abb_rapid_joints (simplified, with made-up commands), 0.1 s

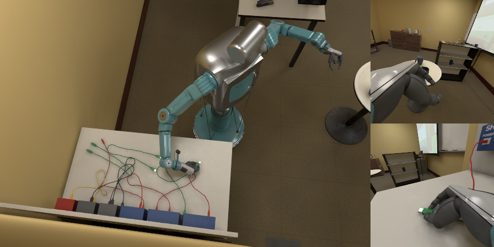R joints -20 47 26 67 114 -73 -42, 285 -488 11, -3 71 -71, 100 4 0, 1, tips 18 35 122, 17 60 123, 7 43 65. L joints -33 45 52 120 49 -52 78, 391 559 232, 69 -33 -64, -42 -91 0, 17, tips 15 -25 124, 15 -69 125, 6 -43 74. Torso joints 381. Base. Camera 631 -753 1781, -32 20 -92, 62 79 -4
T_ROB_R: MoveAbsJ [-20.0,47.0,25.8,67.4,113.7,-72.8,-41.7], v10, fine, tool0;
T_ROB_R: g_MoveTo 1.2;
T_ROB_R: Set_thumb [17.8,35.3,122.4];
T_ROB_R: Set_index [17.2,59.5,123.5];
T_ROB_R: Set_middle [6.8,43.4,64.8];
T_ROB_L: MoveAbsJ [-33.2,45.5,52.0,119.9,48.7,-52.2,77.6], v10, fine, tool0;
T_ROB_L: g_MoveTo 16.7;
T_ROB_L: Set_thumb [14.9,-24.7,124.4];
T_ROB_L: Set_index [15.2,-69.4,125.4];
T_ROB_L: Set_middle [6.3,-43.4,73.7];
Set_torso [380.6];
Set_base [0.0,0.0,0.0];

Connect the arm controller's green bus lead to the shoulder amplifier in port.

T_ROB_R: MoveAbsJ [-20.3,47.0,26.0,67.7,113.7,-72.7,-41.6], v20, fine, tool0;
T_ROB_R: g_MoveTo 0.0;
T_ROB_R: Set_thumb [19.4,61.3,110.2];
T_ROB_R: Set_index [20.9,33.0,110.5];
T_ROB_R: Set_middle [6.7,43.4,63.1];
T_ROB_L: g_MoveTo 16.9;
T_ROB_L: Set_thumb [14.4,-24.8,124.7];
T_ROB_L: Set_index [15.1,-69.0,125.4];
T_ROB_L: Set_middle [5.8,-43.5,73.3];
Set_base [0.0,-0.2,0.0];
